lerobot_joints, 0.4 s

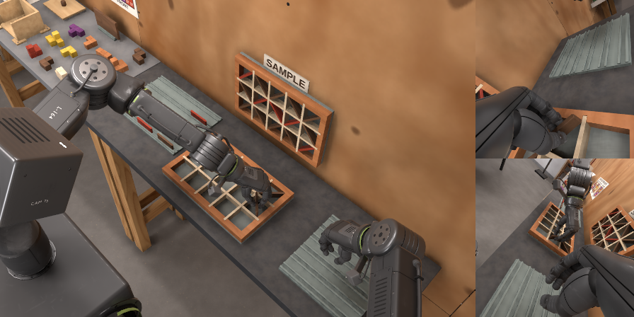R joints 96 64 -97 96 123 -65 -57, 500 -253 130, 0 0 -100, 17 99 0, 14, tips 13 26 104, 20 53 105, 5 53 105, -9 33 55, -17 33 50. L joints 95 28 -113 102 60 -34 52, 526 -16 40, 0 -10 -100, -73 68 -7, 1, tips 12 -32 104, 19 -46 106, 6 -47 105, -9 -36 47, -18 -35 43. Torso joints 703. Base. Camera 41 -435 995, 45 45 -78, 71 -70 0
{"right_j1.pos": 96.0, "right_j2.pos": 64.5, "right_j3.pos": -96.9, "right_j4.pos": 95.5, "right_j5.pos": 122.7, "right_j6.pos": -65.3, "right_j7.pos": -56.6, "right_grip.pos": 17, "right_thumb_x.pos": 13.1, "right_thumb_y.pos": 26.2, "right_thumb_z.pos": 104.4, "right_index_x.pos": 19.5, "right_index_y.pos": 52.6, "right_index_z.pos": 105.0, "right_middle_x.pos": 5.3, "right_middle_y.pos": 52.8, "right_middle_z.pos": 104.8, "right_ring_x.pos": -8.5, "right_ring_y.pos": 33.4, "right_ring_z.pos": 55.2, "right_little_x.pos": -17.4, "right_little_y.pos": 32.8, "right_little_z.pos": 50.0, "left_j1.pos": 94.9, "left_j2.pos": 27.5, "left_j3.pos": -113.2, "left_j4.pos": 101.8, "left_j5.pos": 59.6, "left_j6.pos": -34.4, "left_j7.pos": 52.0, "left_grip.pos": 2, "left_thumb_x.pos": 12.4, "left_thumb_y.pos": -32.5, "left_thumb_z.pos": 104.1, "left_index_x.pos": 19.4, "left_index_y.pos": -46.0, "left_index_z.pos": 105.5, "left_middle_x.pos": 5.6, "left_middle_y.pos": -46.8, "left_middle_z.pos": 105.4, "left_ring_x.pos": -8.7, "left_ring_y.pos": -35.8, "left_ring_z.pos": 47.0, "left_little_x.pos": -18.3, "left_little_y.pos": -35.1, "left_little_z.pos": 43.1, "t1.pos": 703.1, "forward.pos": 0.0, "left.pos": 0.0, "turn_left.pos": 0.0}

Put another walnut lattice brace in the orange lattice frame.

{"right_j1.pos": 96.0, "right_j2.pos": 64.4, "right_j3.pos": -96.9, "right_j4.pos": 95.5, "right_j5.pos": 122.7, "right_j6.pos": -65.3, "right_j7.pos": -56.6, "right_grip.pos": 18, "right_thumb_x.pos": 13.1, "right_thumb_y.pos": 26.0, "right_thumb_z.pos": 104.5, "right_index_x.pos": 19.1, "right_index_y.pos": 52.4, "right_index_z.pos": 105.0, "right_middle_x.pos": 5.3, "right_middle_y.pos": 52.8, "right_middle_z.pos": 104.8, "right_ring_x.pos": -8.6, "right_ring_y.pos": 33.5, "right_ring_z.pos": 54.8, "right_little_x.pos": -17.7, "right_little_y.pos": 32.8, "right_little_z.pos": 50.3, "left_j1.pos": 94.7, "left_j2.pos": 26.5, "left_j3.pos": -113.2, "left_j4.pos": 102.5, "left_j5.pos": 53.9, "left_j6.pos": -38.2, "left_j7.pos": 54.8, "left_grip.pos": 0, "left_thumb_x.pos": 15.2, "left_thumb_y.pos": -45.2, "left_thumb_z.pos": 99.1, "left_index_x.pos": 17.6, "left_index_y.pos": -37.7, "left_index_z.pos": 102.4, "left_middle_x.pos": 5.2, "left_middle_y.pos": -41.6, "left_middle_z.pos": 103.2, "left_ring_x.pos": -9.0, "left_ring_y.pos": -35.4, "left_ring_z.pos": 46.6, "left_little_x.pos": -18.0, "left_little_y.pos": -35.2, "left_little_z.pos": 43.2, "t1.pos": 703.1, "forward.pos": 0.0, "left.pos": 0.1, "turn_left.pos": 0.0}
